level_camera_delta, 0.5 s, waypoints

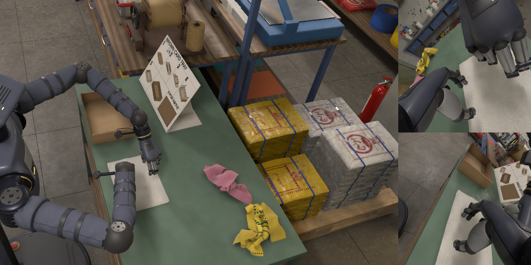R -168 1370 1012, 3 100 -2, -20 2 98, 55, tips 15 12 125, 24 82 125, 6 83 126, -10 40 66, -21 39 60. L -68 1370 1105, 3 100 4, -54 -2 84, 56, tips 15 -12 124, 23 -83 125, 6 -82 125, -10 -40 66, -21 -39 60. Base. Camera 2270, 8 72 69, 99 -11 0

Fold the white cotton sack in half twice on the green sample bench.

R491542521503478497501t500500500i500500500m500500500l500500500 L527542486499521495501t500500500i500500500m500500500r500500499l501500500 B500500500
